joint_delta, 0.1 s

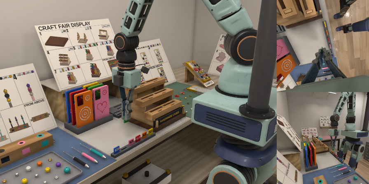R joints -39 32 -19 125 24 25 92, 389 155 121, 1 1 -100, -100 0 -1, 3. Torso joints 439. Base. Camera -320 854 575, 64 -69 -34, -73 -68 0

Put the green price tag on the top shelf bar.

R543474474486473543461497 B500500500
